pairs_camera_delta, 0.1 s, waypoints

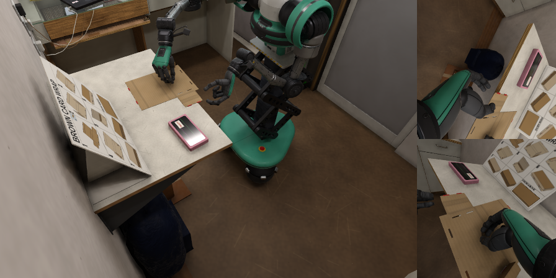R -160 -258 1168, 22 70 68, -40 70 -59, 6, tips 15 36 124, 23 58 125, 6 55 124, -10 40 66, -21 39 60. L -1 -181 1113, -93 33 -16, -24 -87 -43, 37, tips 15 -21 124, 24 -73 125, 6 -73 125, -10 -40 66, -22 -39 60. Base. Camera 1694, -1 -64 -77

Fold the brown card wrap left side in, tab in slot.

R: position x=-1 y=+6 z=+8 rotation rx=+0.5 ry=+0.3 rz=-0.2 grip=+6 thumb thumb_x=-1 thumb_y=+0 thumb_z=+0 index index_x=+0 index_y=+0 index_z=+1 middle middle_x=+1 middle_y=+11 middle_z=+6 little little_x=+0 little_y=+0 little_z=+0 | L: position x=-2 y=+2 z=+0 grip=-1 thumb thumb_x=+0 thumb_y=-2 thumb_z=+0 index index_x=+0 index_y=+0 index_z=+0 middle middle_x=+0 middle_y=+0 middle_z=+0 ring ring_x=+0 ring_y=+0 ring_z=+1 little little_x=+1 little_y=+0 little_z=+0 | base forward=+0 left=+0 turn_left=+0.0
